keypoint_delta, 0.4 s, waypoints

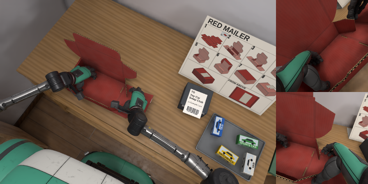R -35 912 296, -43 87 24, 49 0 87, 88, tips 15 -10 124, 21 92 126, 4 93 125, -12 93 122, -28 98 106. L -220 944 386, 0 100 1, -62 1 -79, 67, tips 14 -4 124, 20 -85 125, 4 -87 124, -13 -87 121, -27 -90 109. Base. Camera 960, 1 94 34, 100 -2 0

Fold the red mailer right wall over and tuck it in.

R470499527529502541466502442t502551499i500482501m500493500r500501500l500497501 L498519499501500501496502494t502495501i501496501m501498502l499500500
